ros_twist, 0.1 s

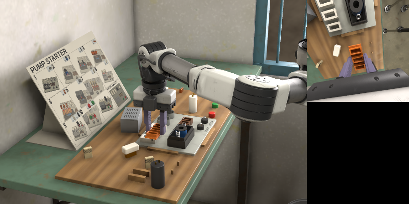R 636 209 127, 0 0 -100, -99 -16 0, 33. Camera -36 1311 791, 48 -78 -41, -86 -51 -3

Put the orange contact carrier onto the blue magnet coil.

twist: {linear: {x: -0.009, y: -0.272, z: -0.009}, angular: {x: 0.00, y: 0.00, z: 0.00}}
gripper: {position: 0.024}
